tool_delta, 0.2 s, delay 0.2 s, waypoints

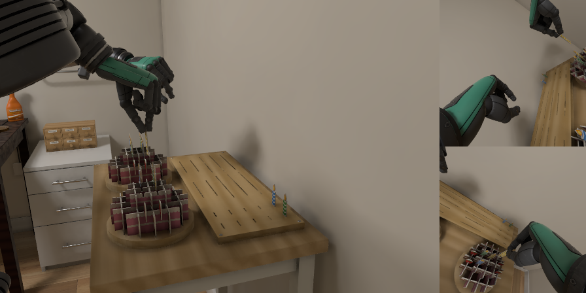R -141 154 676, 10 99 3, 97 -11 20, 0, tips 15 39 124, 17 50 125, 7 45 63, -10 43 56, -22 42 51. L -137 137 929, 61 80 -3, -64 51 57, 4, tips 15 -33 124, 16 -61 126, 6 -44 74, -10 -40 66, -21 -39 59. Base. Camera 355, 0 28 96, 100 1 0

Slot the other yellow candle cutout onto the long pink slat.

R503478550503500496501t501513495i502488496m500500500r500500500l501499501 L500500500500500500501t500500500i500500500m500500499l500500500 B500499500
